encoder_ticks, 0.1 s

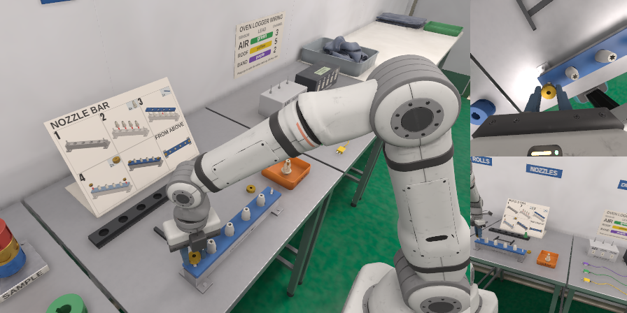R joints -24 21 110 0 49 -126, 499 197 99, 0 0 -100, -49 -87 0, 29. Torso joints 455. Base. Camera 205 504 716, 43 -66 -61, -82 -57 4
1771,2284,3301,2045,2608,614,29,455,0,0,2048

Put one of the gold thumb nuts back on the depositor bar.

1774,2289,3302,2045,2602,613,17,455,0,0,2048
